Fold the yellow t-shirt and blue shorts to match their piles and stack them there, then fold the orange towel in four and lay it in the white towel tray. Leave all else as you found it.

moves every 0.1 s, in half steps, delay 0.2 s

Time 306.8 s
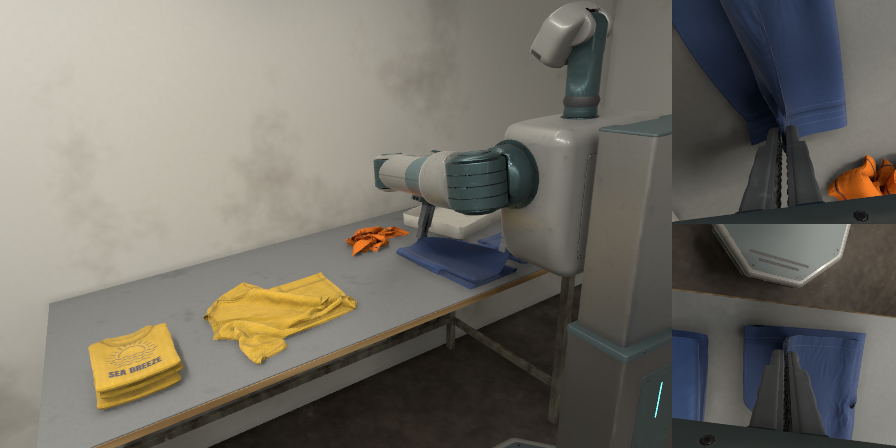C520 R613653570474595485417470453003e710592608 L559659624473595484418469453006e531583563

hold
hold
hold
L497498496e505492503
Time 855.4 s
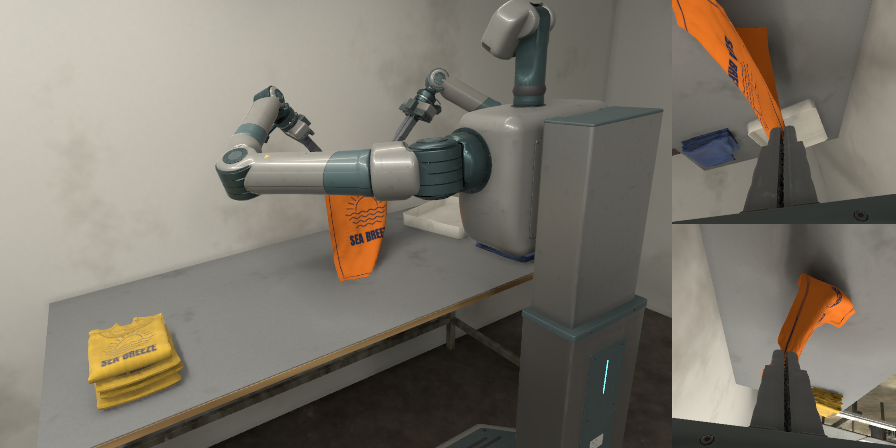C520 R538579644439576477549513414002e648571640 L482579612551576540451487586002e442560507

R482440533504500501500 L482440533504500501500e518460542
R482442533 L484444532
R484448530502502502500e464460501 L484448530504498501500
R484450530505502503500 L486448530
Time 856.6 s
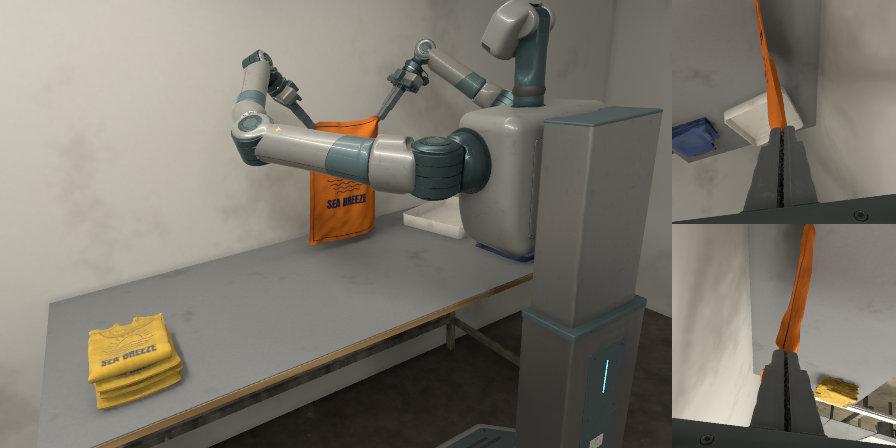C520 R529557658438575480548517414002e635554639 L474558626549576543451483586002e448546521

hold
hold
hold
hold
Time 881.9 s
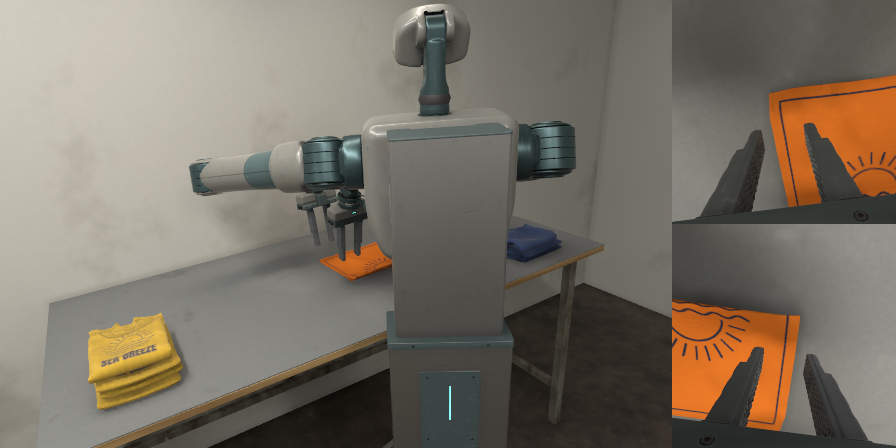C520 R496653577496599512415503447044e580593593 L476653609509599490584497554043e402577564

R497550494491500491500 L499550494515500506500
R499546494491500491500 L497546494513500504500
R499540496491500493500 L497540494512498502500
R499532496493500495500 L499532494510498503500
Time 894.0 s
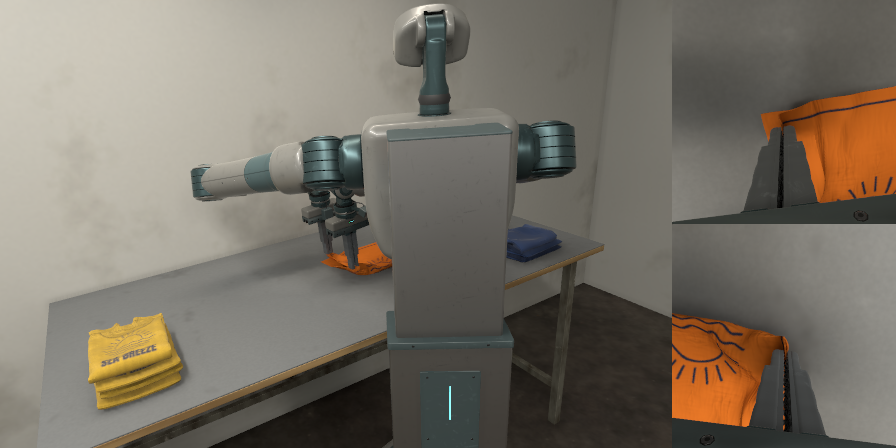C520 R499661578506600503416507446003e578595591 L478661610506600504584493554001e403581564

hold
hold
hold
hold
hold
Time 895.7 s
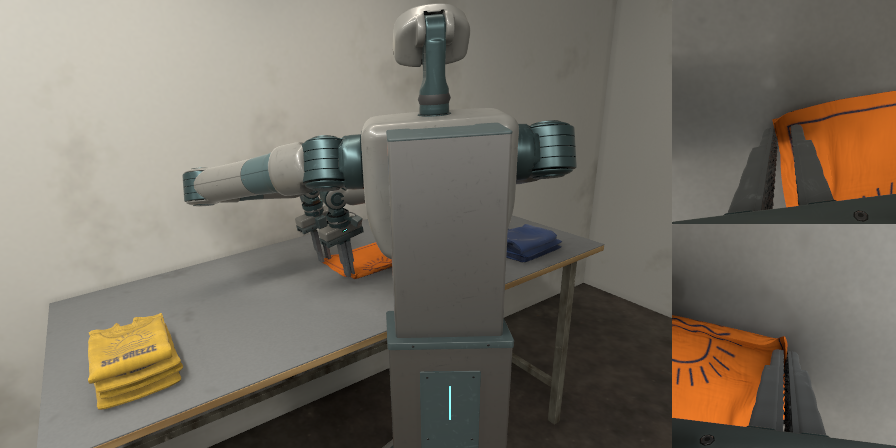C520 R496666576511599507416514447003e571597588 L475667609511599507584487553014e399582558

L506488497493500511500
L510486501493500511500
L519490503493500511500
L521494507493500511500
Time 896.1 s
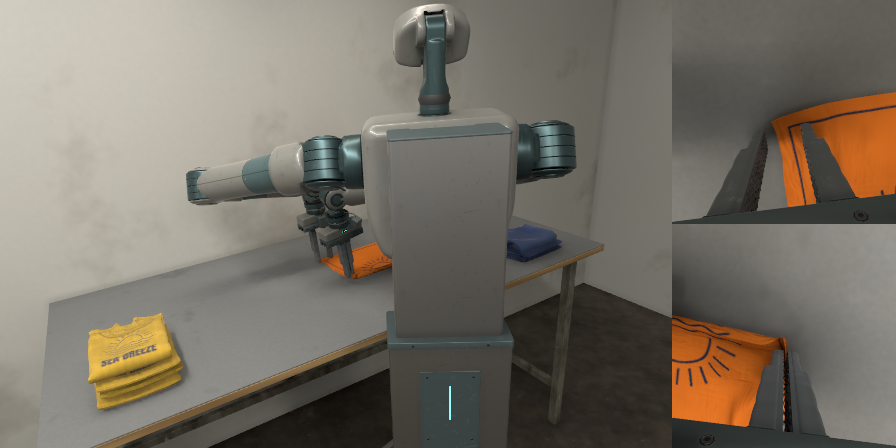C520 R496666576511599507416514447003e571597588 L475666608505600504584494554037e402582562

L519498503
hold
hold
hold
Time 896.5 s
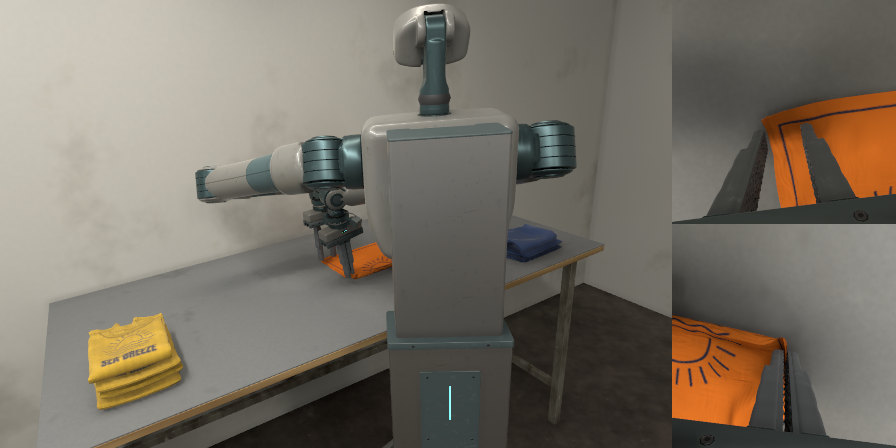C520 R496666576511599507416514447003e571597588 L478665610500600500584500554037e406583567

L502486498
L502478498500500500503
L506472497
L510478499
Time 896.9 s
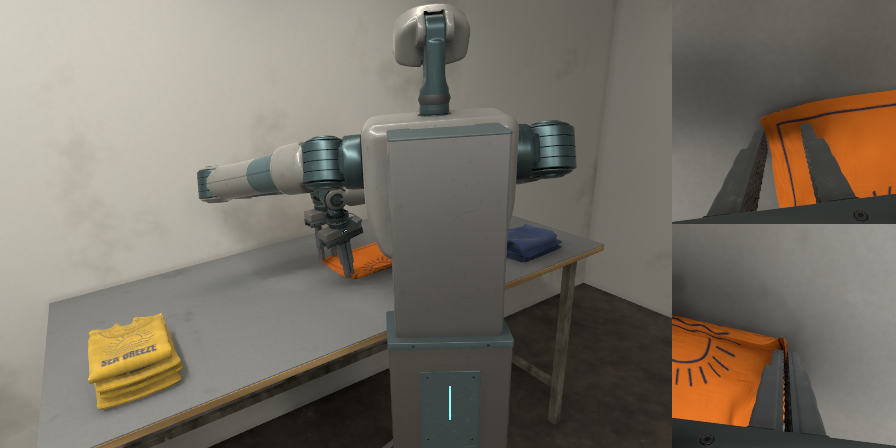C520 R496667576511599508416514447003e571597588 L478664609500600500584500554037e406582567

L512490500500500500495
L513502504
L510516503
L506524501
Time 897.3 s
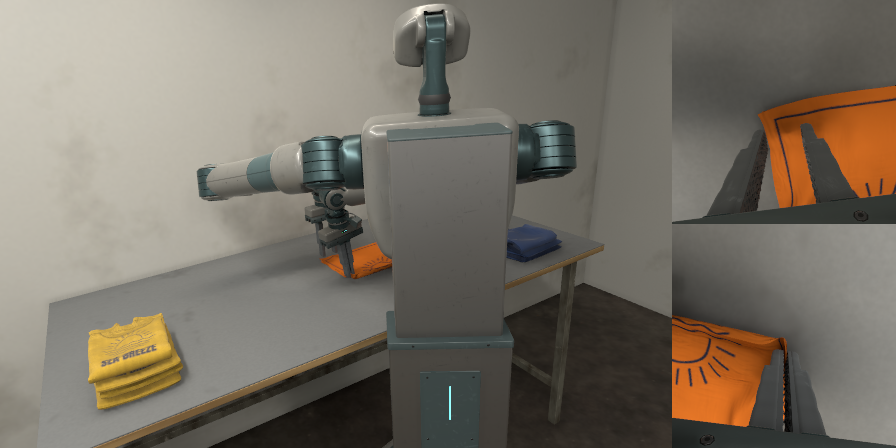C520 R496666576511599508416514447003e571597588 L479662610500600500584500554035e406582568

L504526497
L502524498
hold
hold
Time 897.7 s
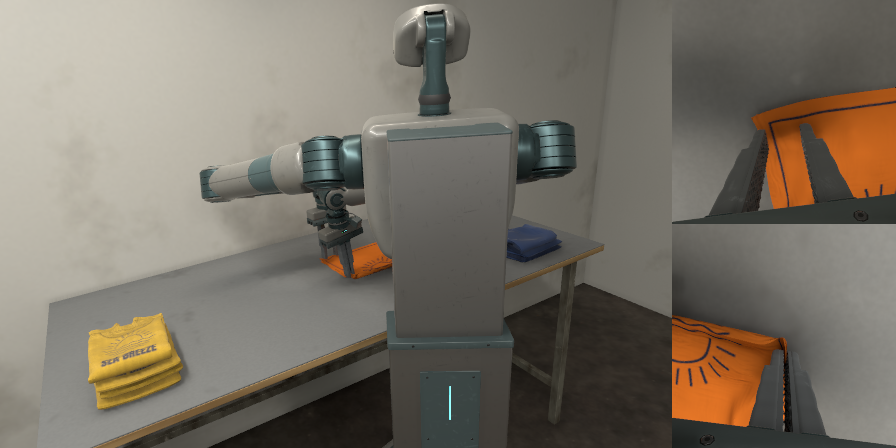C520 R496666576511599507416514447003e571597588 L480666610500600500584500554035e407584569

hold
hold
L502504498
L502508500
L502510500
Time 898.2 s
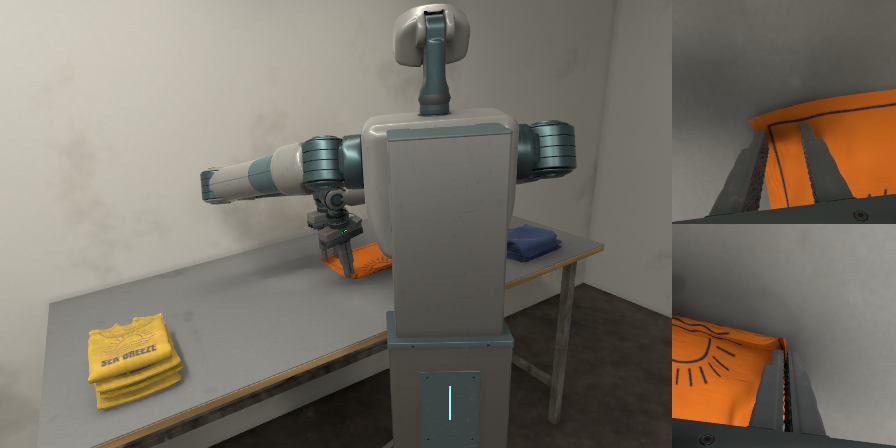C520 R496666576511599508416514447003e571597588 L480667610500600500584500554035e407585569

hold
L502502498
L502500498
hold
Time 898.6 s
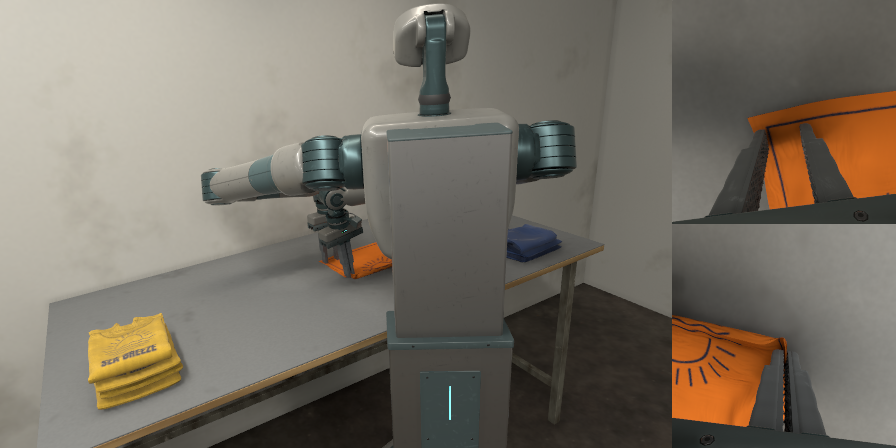C520 R496666576511599507416514447003e571597588 L480669610500600500584500554035e408585569

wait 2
L502500498500500500494
hold
L504500499500500500493
L506500501
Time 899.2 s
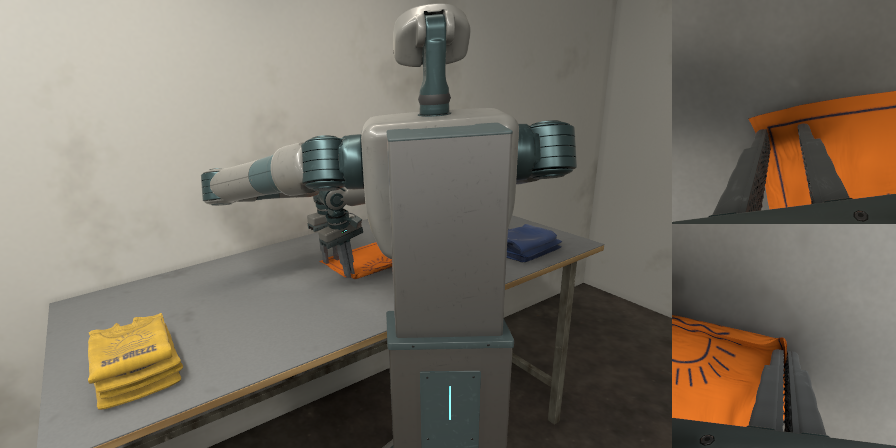C520 R496666576511599508416514447003e571597588 L480669610500600500584500554029e408585569

L508500503500500500495
L510500503
L510500503500500500494
L510500503
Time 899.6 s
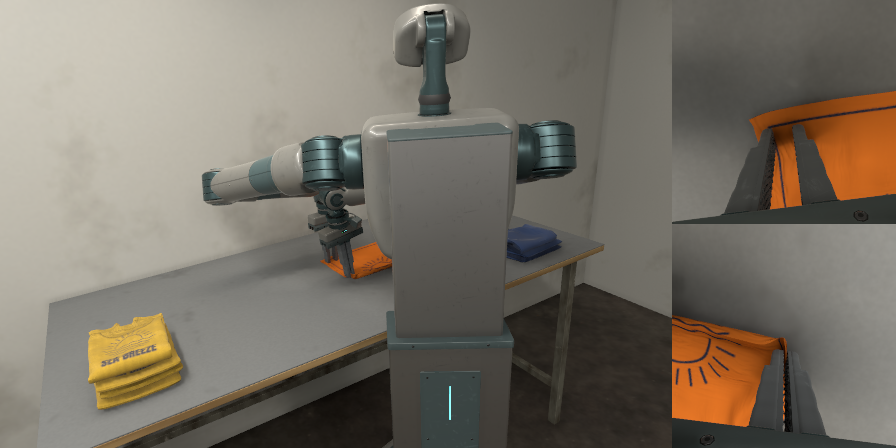C520 R496666576511599508416514447003e571597588 L481669611500600500584500554020e408586569

L510500503502500500495
L510500503
L510500503502500500497
L510500503
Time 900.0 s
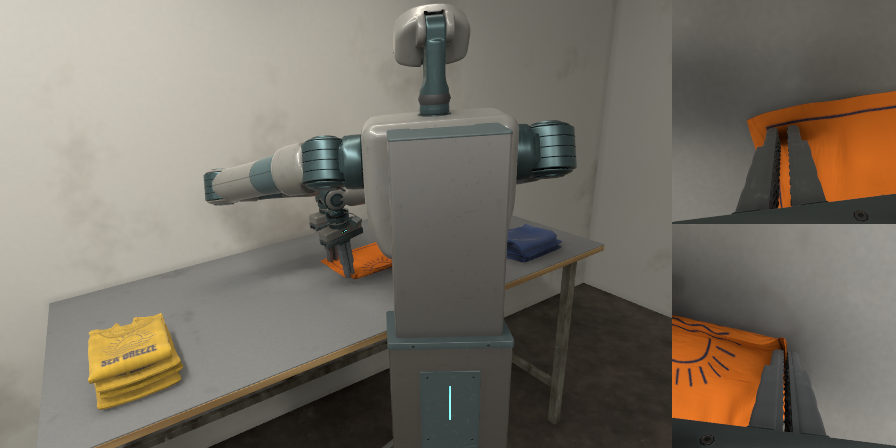C520 R496666576511599508416514447003e571597588 L482669611500600500584500554009e409586570

L508500503500500500504
hold
hold
L504500499
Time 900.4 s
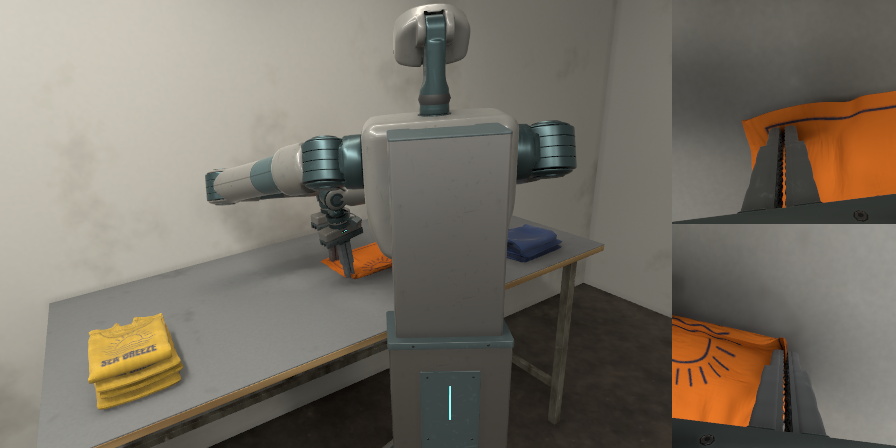C520 R496666576511599508416514447003e571597588 L483669612500600500584500554004e410586571

L504500499500502500495
hold
hold
hold
hold
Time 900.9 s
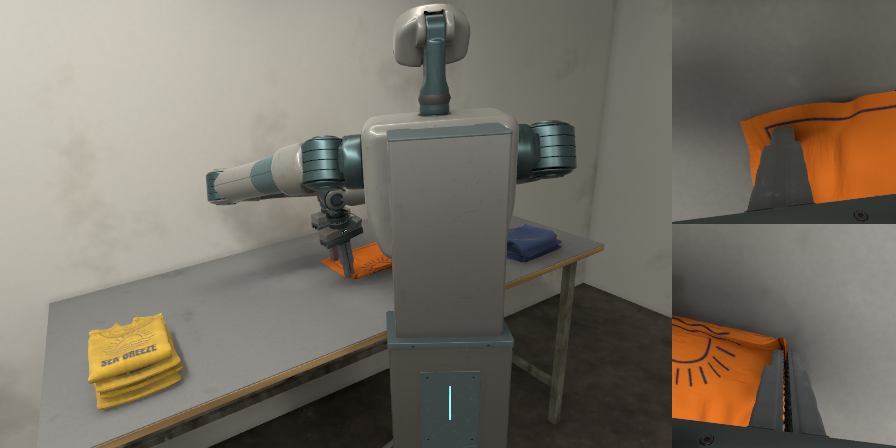C520 R496666576511599508416514447003e571597588 L483669612500600500584500553000e410586572

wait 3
R502494498498500502500 L502492500
R502490498 L502484500
R504484499497500506500 L504476499
R504478499495500509500 L504470499
R506474499491500511500 L504468499
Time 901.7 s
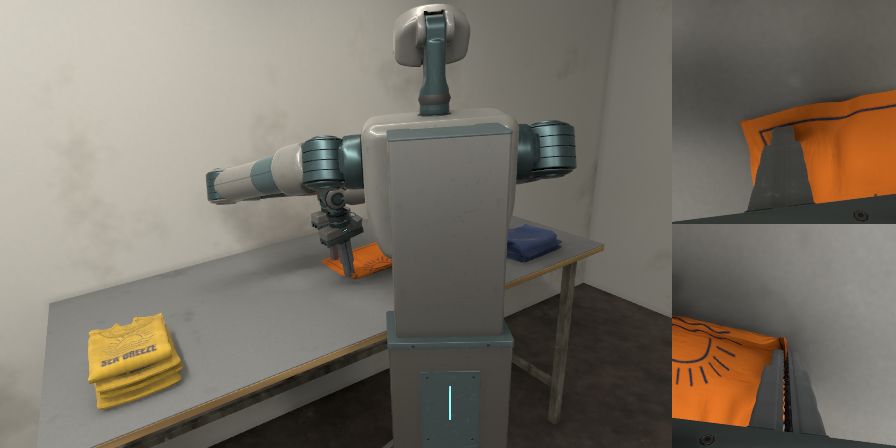C520 R496665576510599507416512447003e572597589 L483667612500600500585500553000e410586572

R508472501492500513500 L506468501
R510472503492500513500 L506470501
R513474504493500511500 L508474503e501484508
R508480503 L506480501
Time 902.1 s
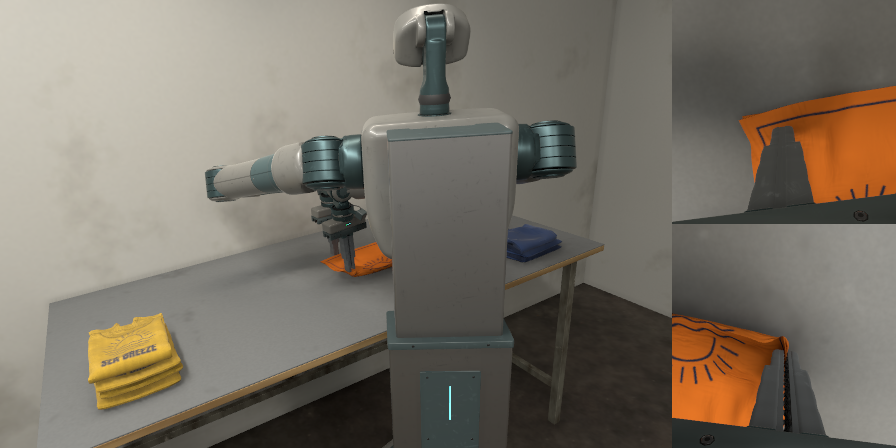C520 R497661577503600502416504446003e578597591 L484662613500600500585500553000e410584572

hold
R502494498498500502500
hold
hold
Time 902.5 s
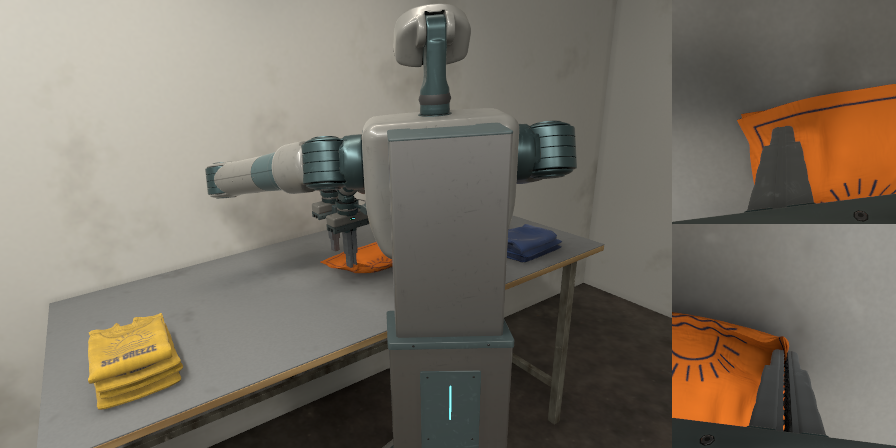C520 R498659577500600500416500446003e581596592 L484660613500600500585500553000e410582573

hold
L499498496500500500515
L495500493500500500530
L488504487
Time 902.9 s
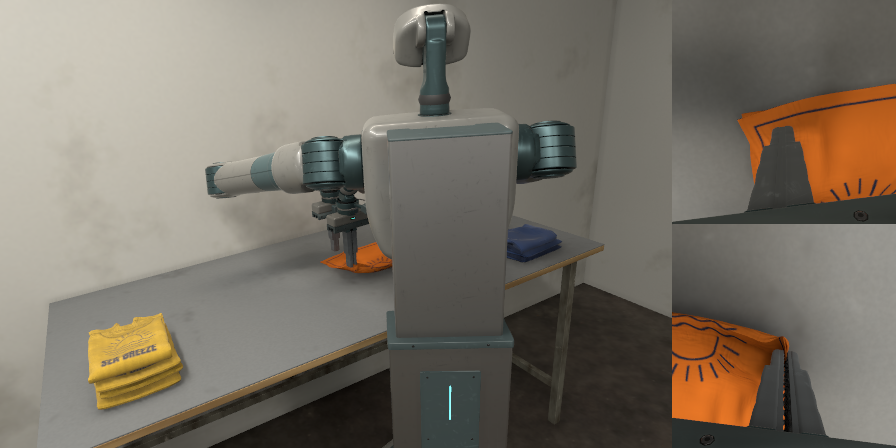C520 R498659577500600500416500446003e581597592 L484660613500600500585500553000e410582573

L482510486500500500510
L484516486
L488522489
L493526493
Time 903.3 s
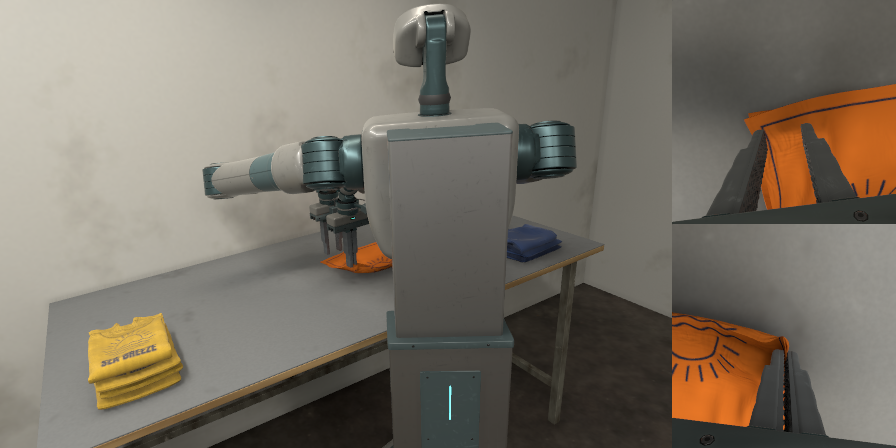C520 R498659577500600500416500446003e581597592 L481662611500600500585500553037e408582571

L495528497
L499526496
L502522498
L502516498
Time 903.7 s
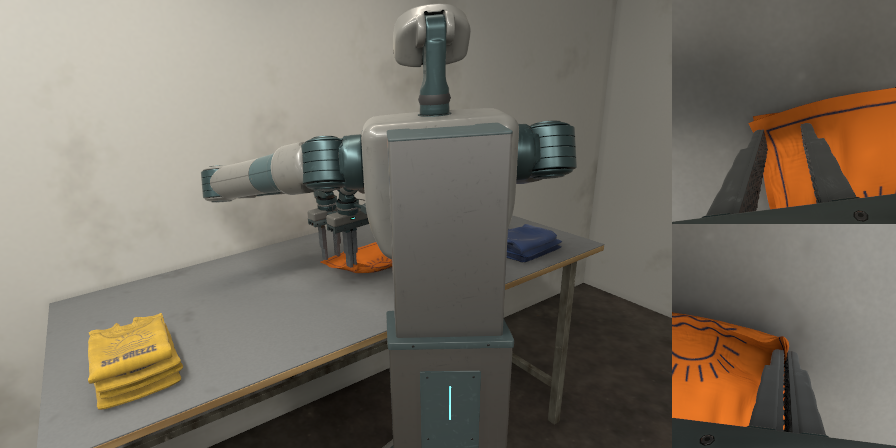C520 R498659577500600500416500446003e581597592 L480667610500600500585500553037e408584570

L502510500
L502506500
L502504500
hold
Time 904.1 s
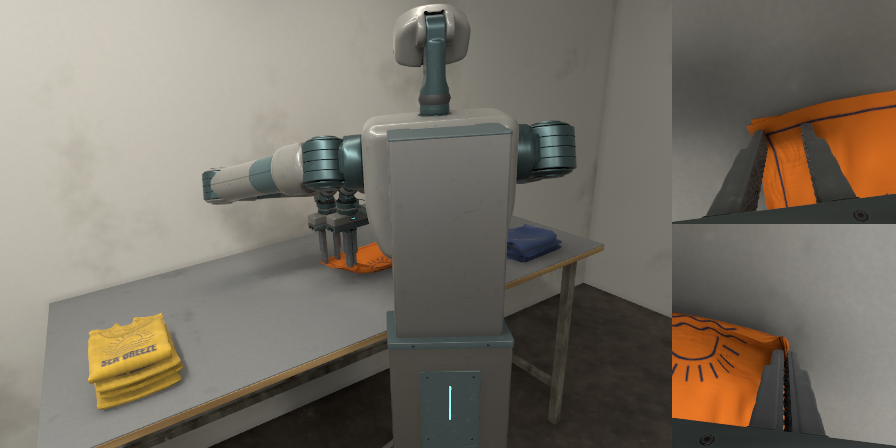C520 R498659577500600500416500446003e581597592 L480669611500600500585500553037e408585569

hold
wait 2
L504504499500498500494
L504504499500498500490
hold
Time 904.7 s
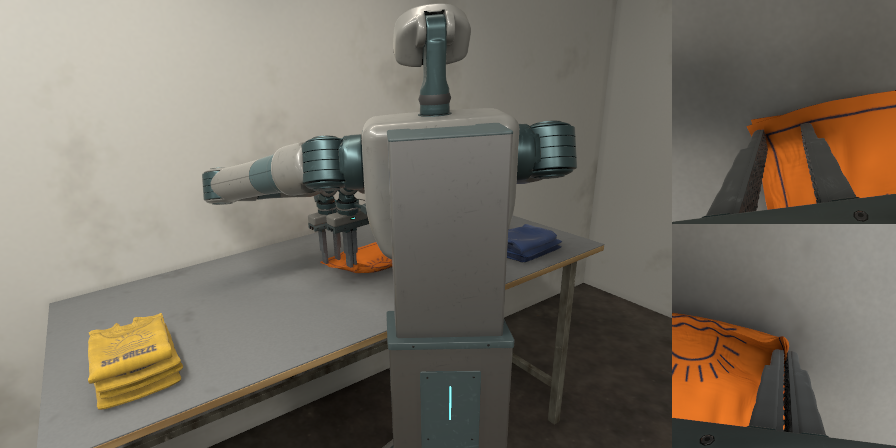C520 R498659577500600500416500446003e581597592 L480669611500600500584500554036e408585570

L504504499500500500495
hold
L504504499500500500495
hold
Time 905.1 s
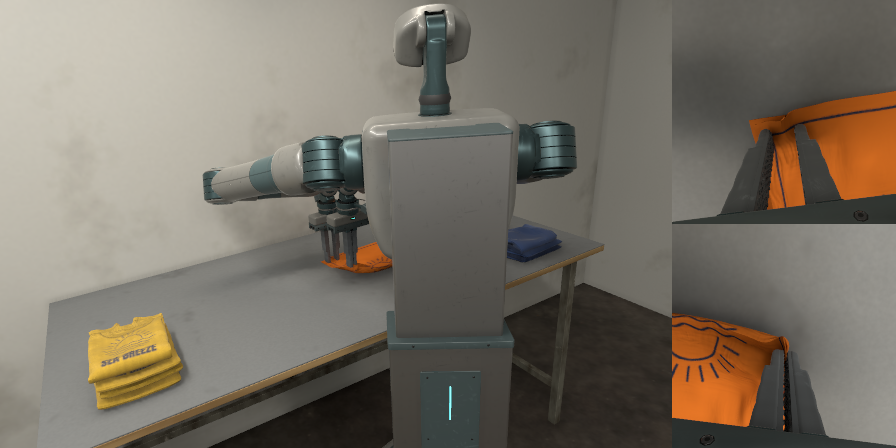C520 R498659577500600500416500446003e581597592 L481669611500600500584500554023e408585570

L504504499500500500494
L506504499
L504504497500500500496
L504504497
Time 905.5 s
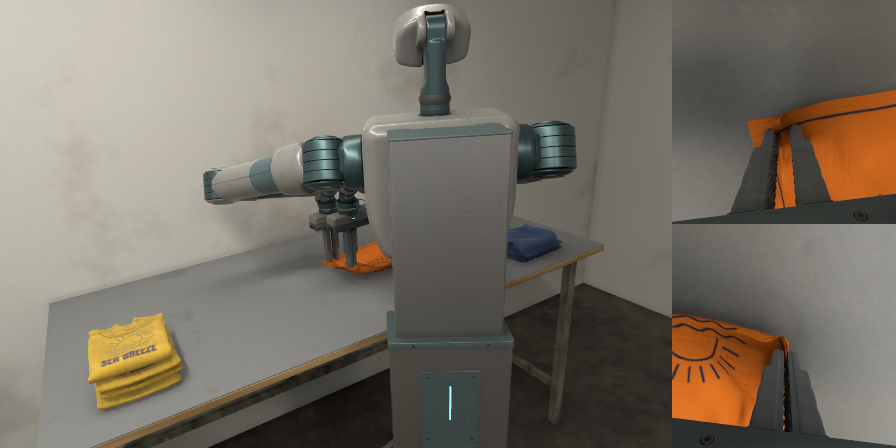C520 R498659577500600500416500446003e581597592 L481669611500600500584499554014e409585570

L504504497500500500496
L504504499
L504504499
hold
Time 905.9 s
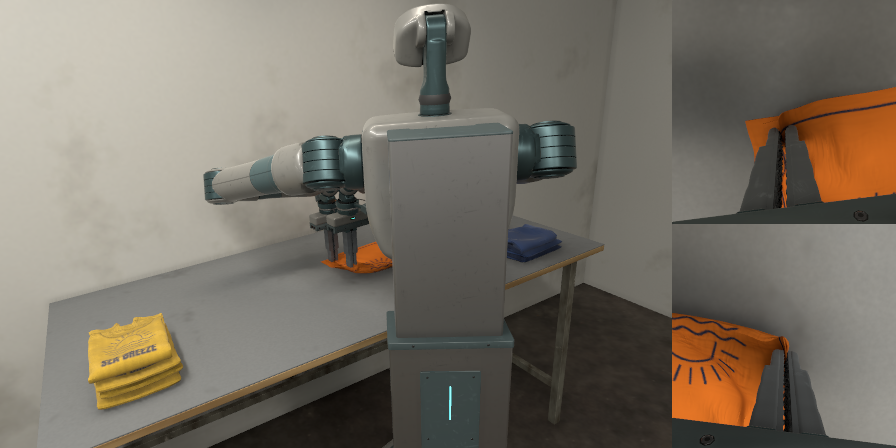C520 R498659577500600500416500446003e581597592 L482669612500600501584499554005e409586570

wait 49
L504502499
hold
L504500499
hold
hold
hold
hold
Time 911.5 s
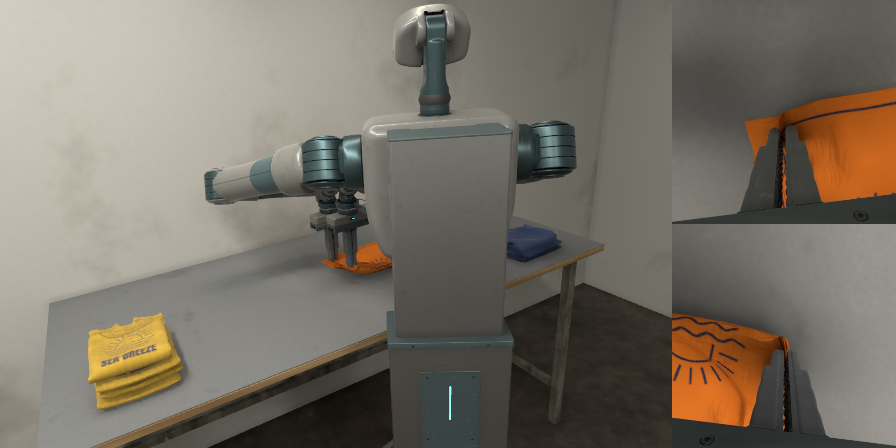C520 R498659577500600500416500446003e581597592 L482669612500600500584500554005e409586571

L502502498500500500507
L499502496500500500516
L497500494
L495500493500500500510
L495500493
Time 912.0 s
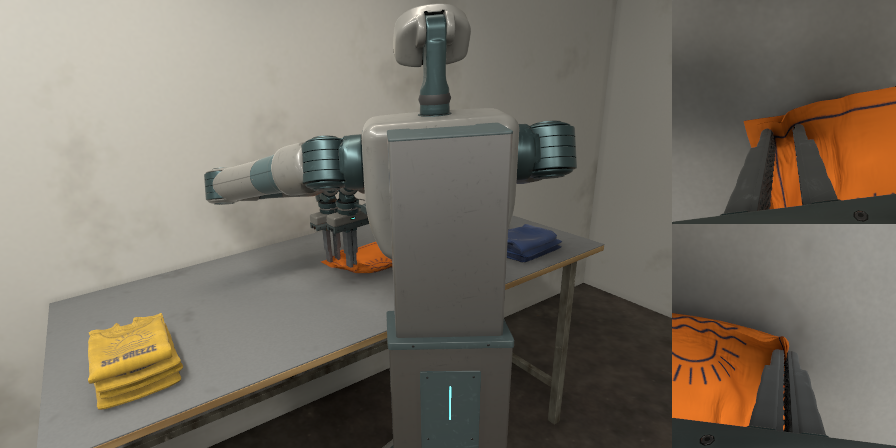C520 R498659577500600500416500446003e581597592 L482669612500600500584500554020e409586570

L495500493500500500507
hold
L497500492500500500507
L494494489
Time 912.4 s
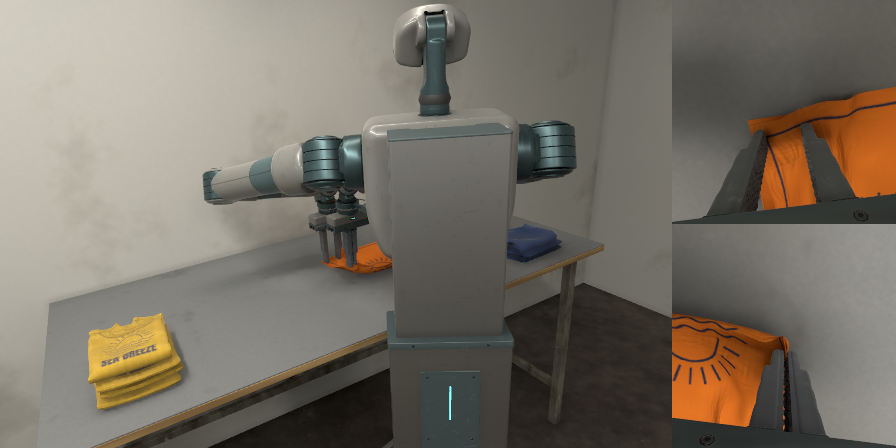C520 R498659577500600500416500446003e581597592 L481669611501600500584499554037e408585569

L492488485502500498509
L490486485503500495500
L490486489503500495505
L493492491
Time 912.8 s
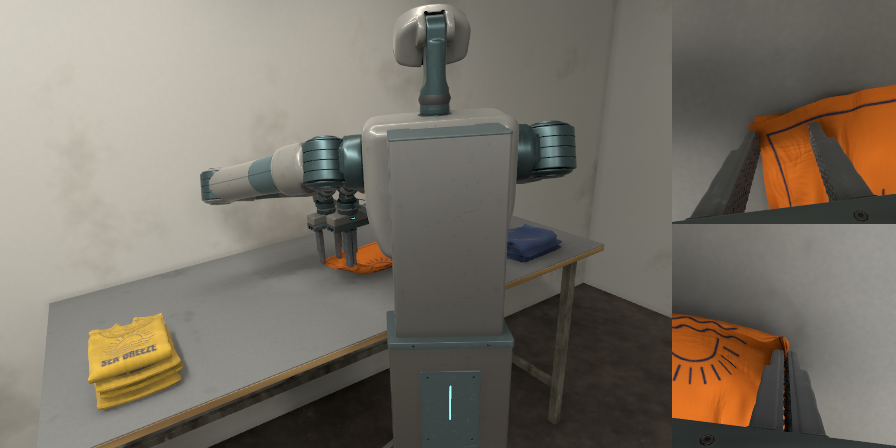C520 R498659577500600500416500446003e581597592 L479668609502600501584498554053e406584567

L495500493502500498500
L497508494
L499510496
L502510498
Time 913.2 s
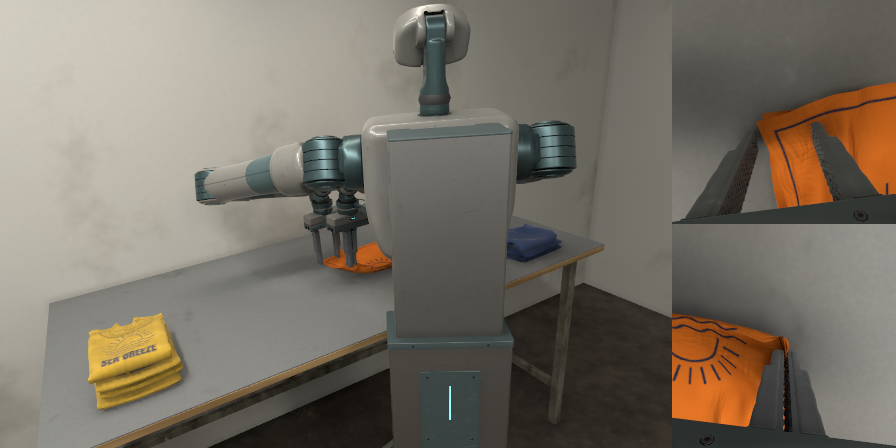C520 R498659577500600500416500446003e581597592 L478668608503600502584496554058e404584565

L502508498
L502506498
hold
hold
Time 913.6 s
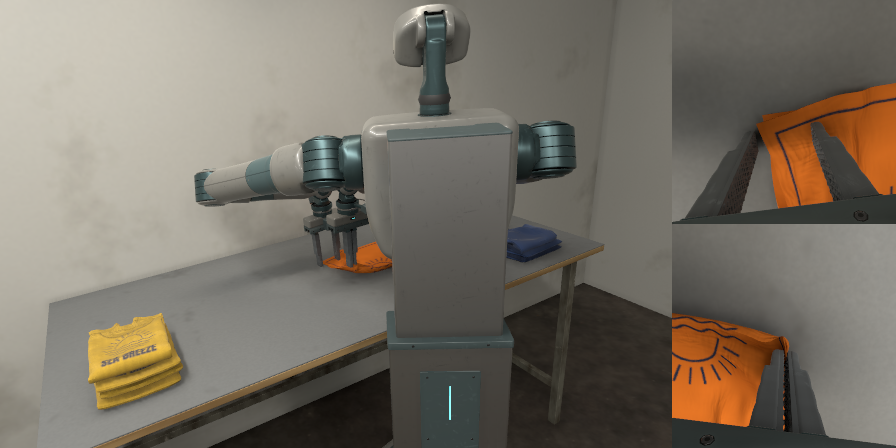C520 R498659577500600500416500446003e581597592 L478669608504600503584496554058e404585564

L502502500500500500495
L504502501500500500490
L508502503
L508502501500500500494
L508502503
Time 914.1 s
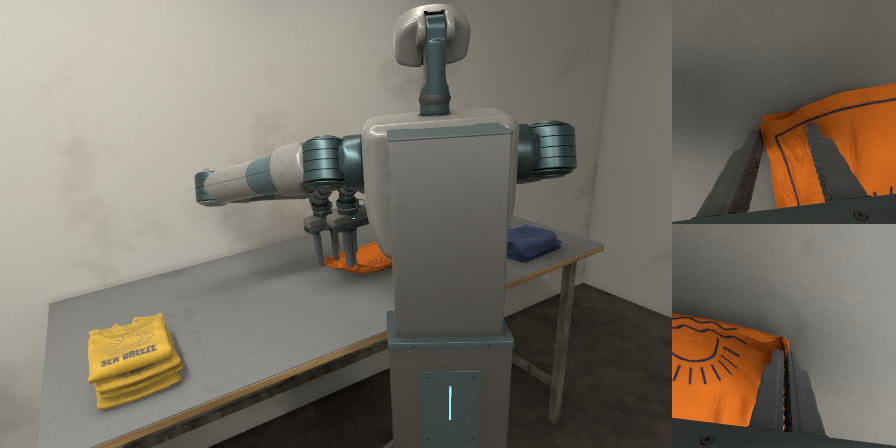C520 R498659577500600500416500446003e581597592 L478669608504600503584496554047e404585565

L508502501500500500496
L508502503
L508502503500500500495
L508502503
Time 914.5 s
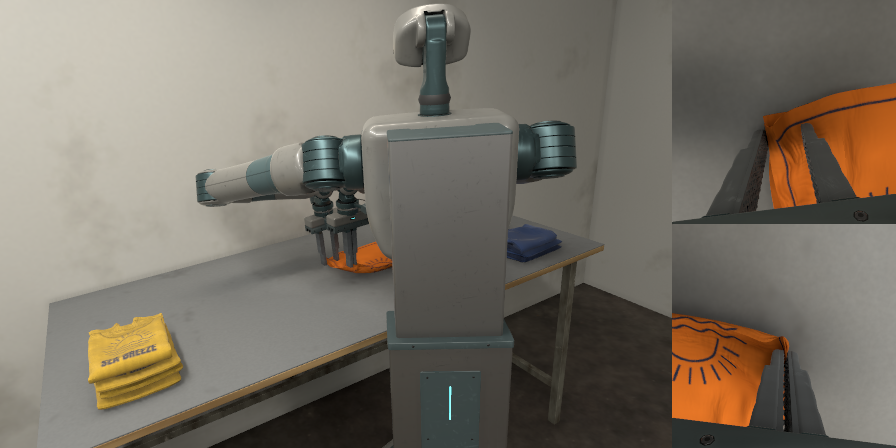C520 R498659577500600500416500446003e581597592 L479669609504600503584495554037e405585566

L508502503500500500493
L510502503
L508502503
hold
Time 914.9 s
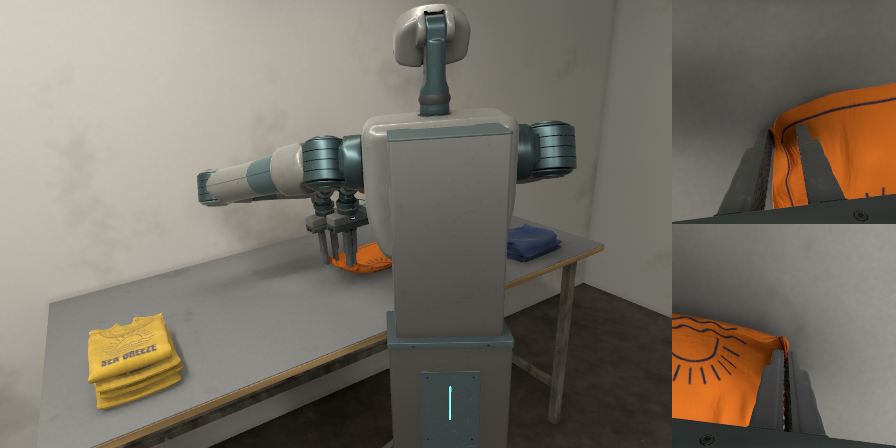C520 R498659577500600500416500446003e581597592 L480669610504600503584495554026e406585566

hold
hold
L508502501502502498495
L510502503502502498490
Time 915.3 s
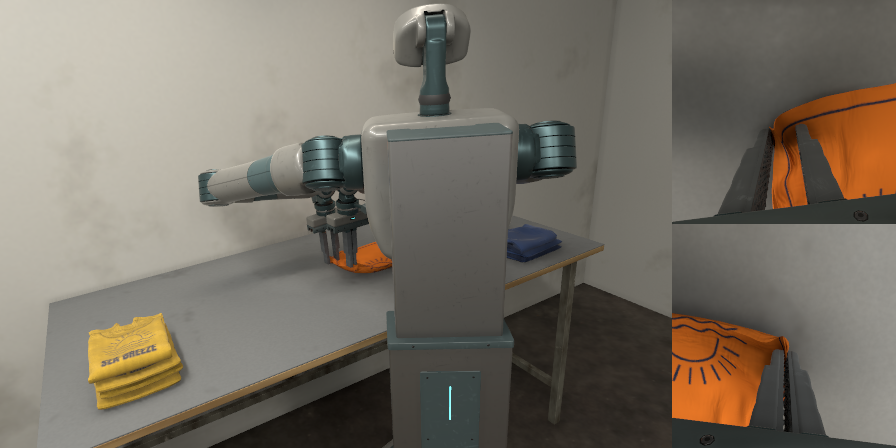C520 R498659577500600500416500446003e581597592 L481669610504600503584495554026e406586567

L510502503
L508502503500500498495
L510502503
L508502503502500498495
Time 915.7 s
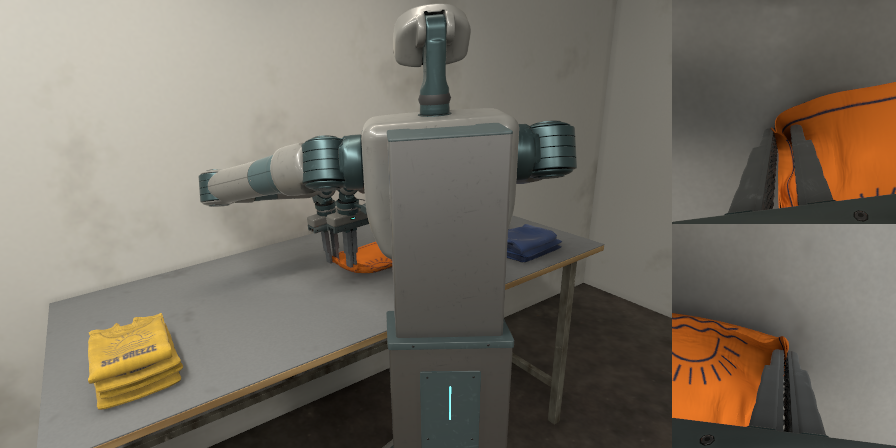C520 R498659577500600500416500446003e581597592 L482669611505600503584494553012e407586567

L510502503
L508502501
L508502503
hold
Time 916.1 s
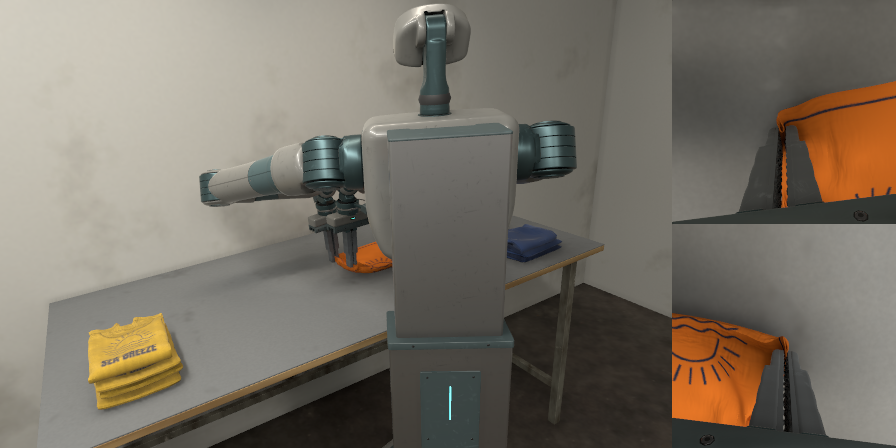C520 R498659577500600500416500446003e581597592 L483669611506600504584493553006e407586567

L506500501
hold
hold
L504498499
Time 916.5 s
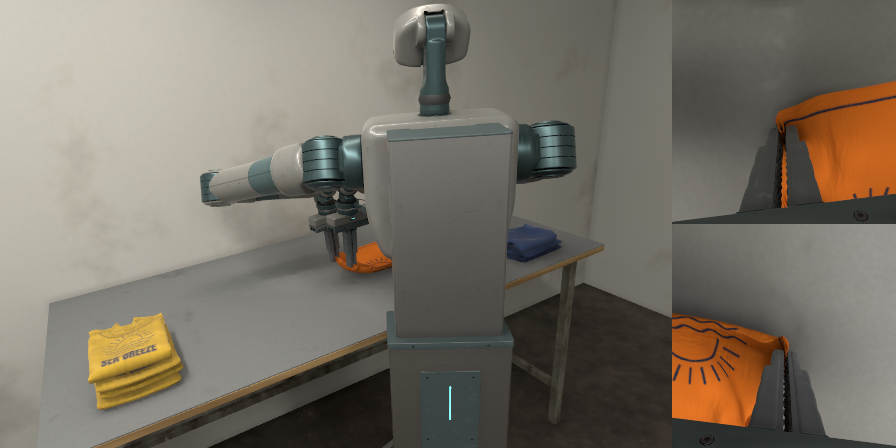C520 R498659577500600500416500446003e581597592 L483669612506600504584493553006e407586568

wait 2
L504492499
L502484500
L502476500
L502470500498500502500
L504468499497500506495
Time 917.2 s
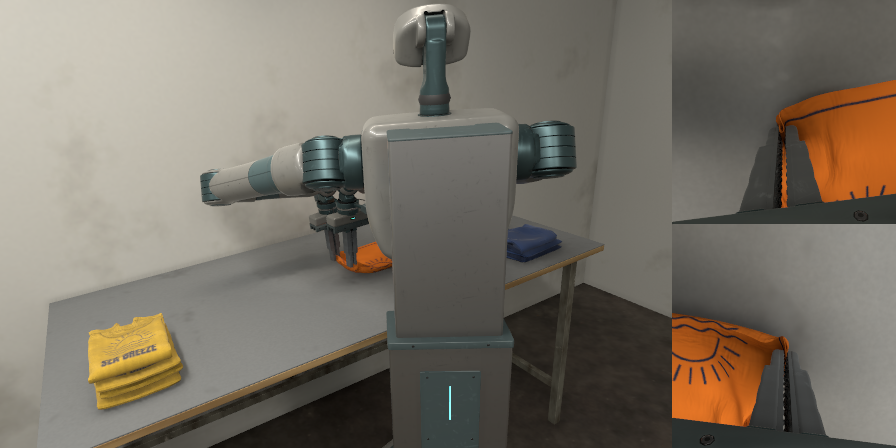C520 R498659577500600500416500446003e581597592 L484667612506600504584493553005e407585568

L508466499495500509500
L508468501495500509500
L510468501495500507500
L508478501
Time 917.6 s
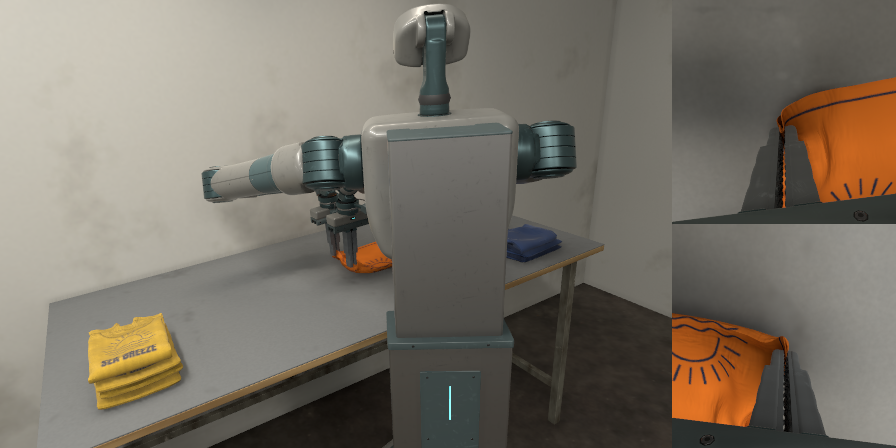C520 R498659577500600500416500446003e581597592 L484662612502600502584497553004e409583571

hold
hold
hold
R504490499500500502500 L504492499498500502500
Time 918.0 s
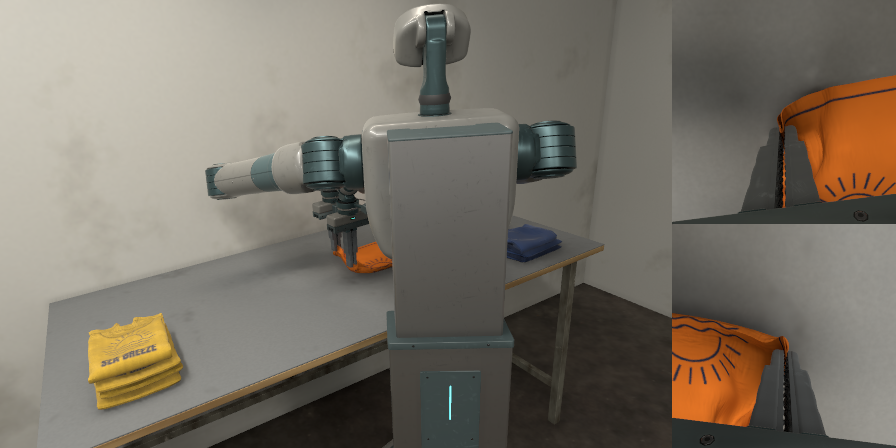C520 R498659577500600500416500446003e581597592 L485659612501600500584499554004e410583573

R508482503499500504500 L506486501497500505500
R513472504497500506500 L511480505497500506500
R517468508497500506500 L515478506495500507500
R519466509497500508500 L517476508495500507500e529484532
R522464513497500508500 L517474510493500507500e531484534
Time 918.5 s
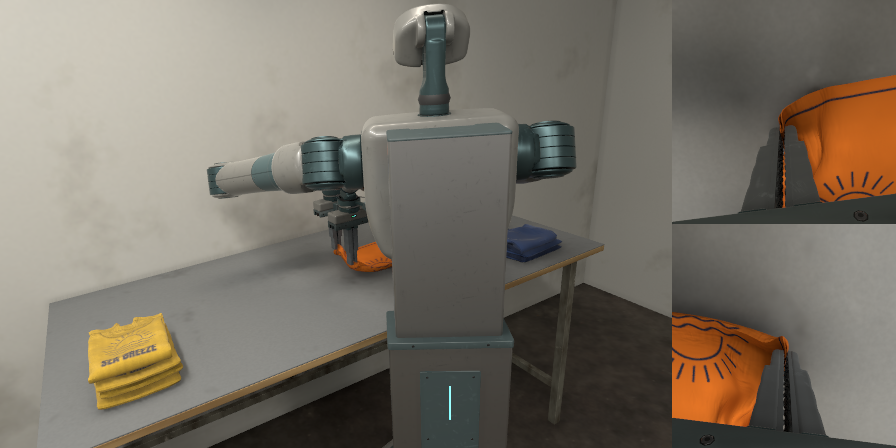C520 R499656578497600499416497446003e584596593 L486658613498600499584502553004e413582576

R526464515495500509500 L520474513493500509500
R530462516495500511500e550484513 L524474515493500509500
R535464517495500511500 L528474516493500509500
R539464521495500511500 L530474516493498509500
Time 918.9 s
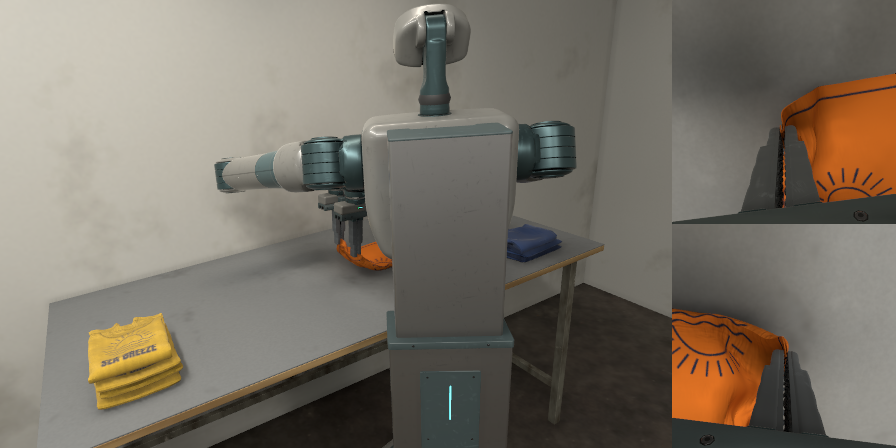C520 R502650581492600496416492447003e592594595 L489654615494600495584508553004e418579582

R544466524495500511500 L533476518491498509500
R548468528495500511500 L537480519491500511500
R552472529496500513500 L539482523491500511500
R557476531494500513500 L540484525491500511500
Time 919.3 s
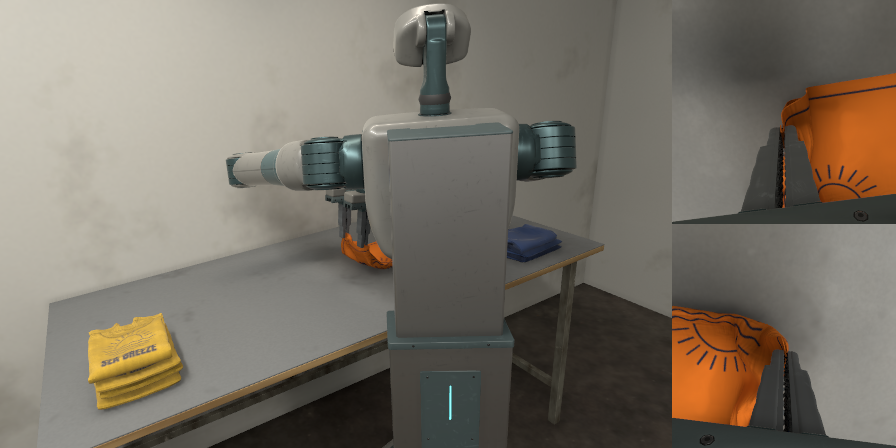C520 R509645585486599494417485447003e603592597 L494650618489599490583515553004e427578589

R559480534494500513500 L542486527491500511500
R561484534494500513500 L544490526491500511500
R561490536496500513500 L544494526491500511500e576484542
R562496538496500513500 L544498528493500511500e576474540
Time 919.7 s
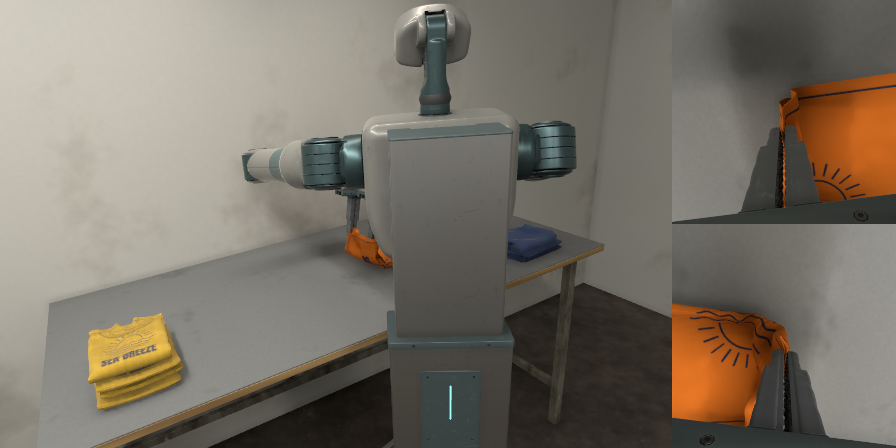C520 R518641590479597491418477448003e617593596 L500648623483597484582523552004e438577596

R562504538494502513500 L544500528493500511500e578472538
R562510538494502513500 L546504528491498511500e586476537
R561514536494502513500 L546508528491498511500e587480532
R560518536496500513500 L544510528491498511500e589490528
